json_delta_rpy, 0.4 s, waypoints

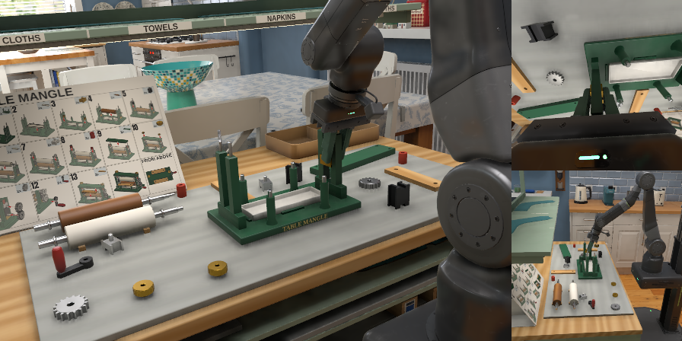R 498 -90 895, 32 0 -95, 0 100 0, 23. Base. Camera -240 480 1184, 84 -44 -32, -49 -87 -7

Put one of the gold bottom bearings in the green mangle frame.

{"arm": {"position": {"x": 0.5, "y": -0.1, "z": 0.1}, "rotation": {"roll": -0.1, "pitch": -0.3, "yaw": -0.2}, "grip": 0.34}, "base": {"forward": 0.3, "left": -0.7, "turn_left": 0.0}}
